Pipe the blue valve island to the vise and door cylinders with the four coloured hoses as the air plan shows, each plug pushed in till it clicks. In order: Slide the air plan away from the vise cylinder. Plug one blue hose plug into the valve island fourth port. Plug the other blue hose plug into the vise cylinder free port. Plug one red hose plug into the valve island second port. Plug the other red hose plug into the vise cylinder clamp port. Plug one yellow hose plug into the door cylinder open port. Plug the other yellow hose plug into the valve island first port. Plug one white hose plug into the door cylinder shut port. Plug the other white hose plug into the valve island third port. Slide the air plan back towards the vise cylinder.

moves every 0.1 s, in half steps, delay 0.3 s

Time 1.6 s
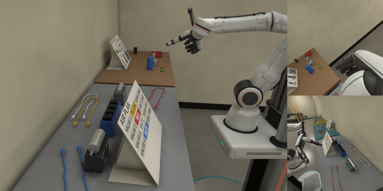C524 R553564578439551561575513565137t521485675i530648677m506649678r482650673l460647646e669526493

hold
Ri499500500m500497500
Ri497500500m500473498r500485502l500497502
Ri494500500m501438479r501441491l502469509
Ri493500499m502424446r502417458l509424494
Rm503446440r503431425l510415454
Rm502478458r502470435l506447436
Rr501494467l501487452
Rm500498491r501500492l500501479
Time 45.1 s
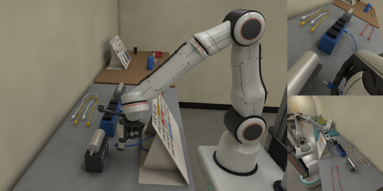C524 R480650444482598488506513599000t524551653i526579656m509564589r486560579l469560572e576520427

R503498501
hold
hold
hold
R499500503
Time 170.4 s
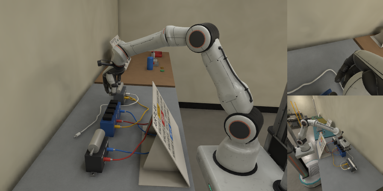C524 R454630535501599489451510587014t524541654i525592656m509561605r486557594l470555585e555533459

R452522405508470499500
R455526406508470499500
R457532407508470499500
R463542409508468499500
R468552414508468499500
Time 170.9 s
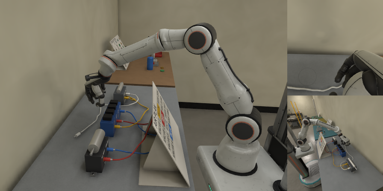C524 R440635511505600500430504571014t524541654i525592656m509561605r486557594l470555585e551533450

R473556427508472499500
R479554444506476498500
R485548471502486499500
R490542491501494502500
R496526501499498503500
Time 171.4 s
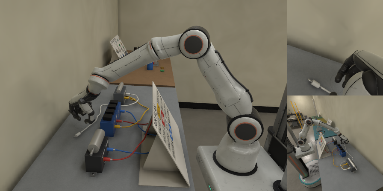C524 R429649486507599511412501547014t524541654i525592656m509561605r486557594l470555585e543537443

hold
hold
hold
hold
hold
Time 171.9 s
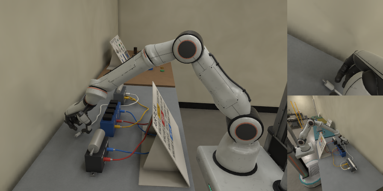C524 R426656484506599513409500542014t524541654i525592656m509561605r486557594l470555585e541539444

R501498504
hold
hold
hold
R503500501
R499504504
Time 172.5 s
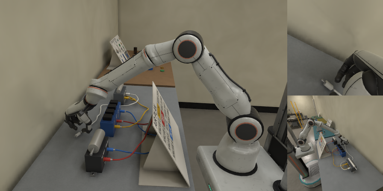C524 R426656485506599512409500542014t524541654i525592656m509561605r486557594l470555585e540539444

R498506505
R498508505500498500500
R499508503
R499508504
R499506504
R499508504500498500500
